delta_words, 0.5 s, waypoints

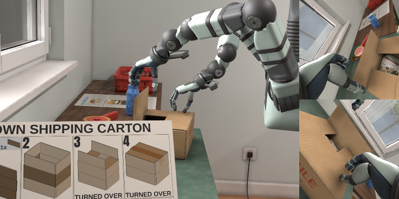R 132 393 1635, -18 98 1, -98 -18 6, 22, tips 13 22 105, 17 56 105, 3 57 105, -11 57 102. L -5 278 1471, -10 99 7, 75 12 -64, 68, tips 13 6 104, 17 -74 106, 4 -74 105, -11 -74 102. Base. Camera 1274, 1 22 98, 100 -4 0

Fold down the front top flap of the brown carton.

R right 3 down 6 tipaway 0 open 14t500487501i500500500m500500500r500500500 L left 29 down 14 near 4 tipaway 1 ccw 23 tipleft 3 close 32t500479500i500513500m500513500r500514500 B500500500
